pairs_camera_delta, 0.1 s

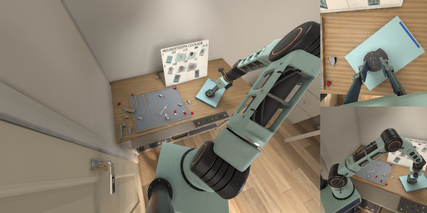R 412 -115 846, -11 35 93, 85 -46 27, 41. Base. Camera 730, 0 -52 -86

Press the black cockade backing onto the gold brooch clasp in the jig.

position x=+0 y=+1 z=-1 grip=-9 | base forward=+0 left=+0 turn_left=+0.0
